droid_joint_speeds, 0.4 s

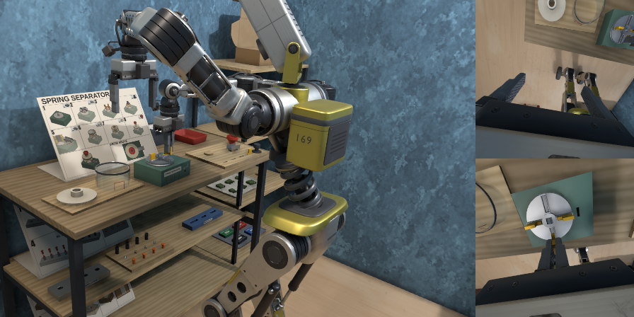R joints 89 -1 -91 70 -91 89 -115, 460 69 121, 0 0 -100, 11 -99 0, 5. L joints 2 128 17 114 132 -90 29, 321 326 332, 0 0 -100, 0 -100 0, 110. Torso joints 387. Base. Camera -536 1004 573, 56 -76 -33, -79 -61 8

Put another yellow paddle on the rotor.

[-0.03, -0.02, -0.02, -0.03, -0.02, -0.03, -0.01, 1.00, 0.00, 0.00, 0.00, 0.00, 0.00, 0.00, 0.00, 0.00, 0.000, 0.000, 0.000, 0.000]
